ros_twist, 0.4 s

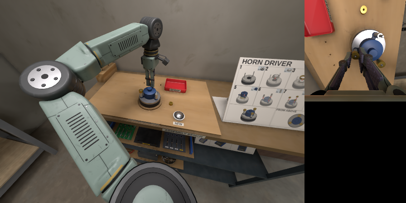R 715 13 116, 0 0 -100, -94 35 0, 20. Base. Camera 238 1 436, 71 1 -70, 2 -100 0

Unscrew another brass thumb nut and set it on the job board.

twist: {linear: {x: 0.001, y: 0.001, z: 0.000}, angular: {x: 0.00, y: 0.00, z: 2.05}}
gripper: {position: 0.011}
cmd_vel: {linear: {x: 0.000, y: 0.000}, angular: {z: 0.000}}
